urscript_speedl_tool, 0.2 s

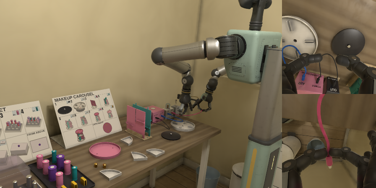R 516 636 1888, -26 96 -7, -84 -19 51, 1, tips 0 -12 129, 23 79 145, 0 7 131, -23 80 144. L 314 570 1596, -2 100 1, -50 0 -86, 22, tips 0 21 129, 23 -103 129, 0 -19 130, -23 -102 129. Base. Camera 1492, 2 27 96, 100 -6 0

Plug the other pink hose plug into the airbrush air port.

speedl(in_tool([0.058, 0.035, -0.023, -0.33, -0.20, -1.25]), a=5) # right
rq_move(255) # right
set_thumb([0.000, -0.001, 0.001]) # right
set_index([0.000, 0.026, -0.012]) # right
set_middle([0.000, 0.005, 0.005]) # right
set_ring([0.000, 0.030, -0.015]) # right
speedl(in_tool([0.000, 0.000, 0.000, 0.00, 0.00, 0.00]), a=5) # left
rq_move(209) # left
set_thumb([0.000, 0.000, 0.000]) # left
set_index([0.000, 0.000, 0.000]) # left
set_middle([0.000, 0.000, 0.000]) # left
set_ring([0.000, 0.000, 0.000]) # left
set_base([0.000, 0.000, 0.00])
